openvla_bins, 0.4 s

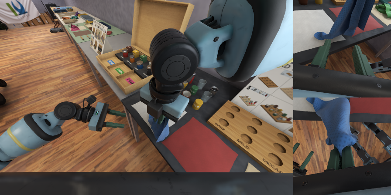R 40 71 320, 0 66 75, 79 46 -41, 3. L -108 102 439, 93 24 27, 0 75 -66, 44. Base. Head 0 49. Camera 1320, 0 -66 -75

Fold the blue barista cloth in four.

128 128 128 128 128 128 0 128 128 128 128 128 128 102 128 128 128 128 128
